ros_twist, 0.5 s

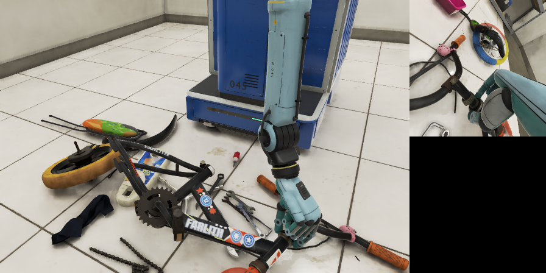R 799 317 80, 23 -20 -95, 30 94 -13, 19, tips 19 30 147, 20 80 149, 8 53 75, -12 51 66, -26 50 60. Camera 1315 386 695, -73 -42 -54, -49 87 -3

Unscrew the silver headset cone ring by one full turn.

twist: {linear: {x: -0.001, y: -0.002, z: -0.001}, angular: {x: 0.36, y: -0.12, z: -0.04}}
gripper: {position: 0.003}
thumb: {thumb_x: 0.000, thumb_y: 0.000, thumb_z: 0.000}
index: {index_x: 0.000, index_y: 0.000, index_z: 0.000}
middle: {middle_x: 0.000, middle_y: 0.000, middle_z: 0.000}
ring: {ring_x: 0.000, ring_y: 0.000, ring_z: 0.000}
little: {little_x: 0.000, little_y: 0.000, little_z: 0.000}
